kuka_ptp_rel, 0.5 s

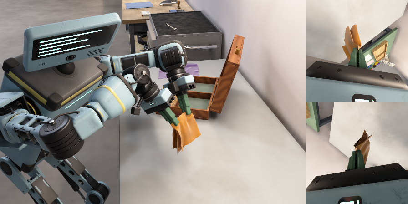R joints 134 21 -79 97 73 -85 -8, 589 -17 199, 55 19 -81, -83 15 -53, 2. L joints 130 31 -74 96 84 -77 -40, 604 64 199, 44 -38 -81, 83 -16 53, 2. Torso joints 333. Base. Camera 964 -922 794, -40 79 -47, 90 43 -4

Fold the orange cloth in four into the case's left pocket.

R: PTP_REL {A1 0.02, A2 -0.22, A3 -0.06, A4 -0.23, A5 -0.02, A6 -0.01, A7 -0.02}
R: GRIP(0.0)
L: PTP_REL {A1 -0.09, A2 0.16, A3 0.05, A4 0.00, A5 0.05, A6 0.06, A7 -0.15}
L: GRIP(0.8)
SET_base({forward 0.9, left 9.8, turn_left 0.43})
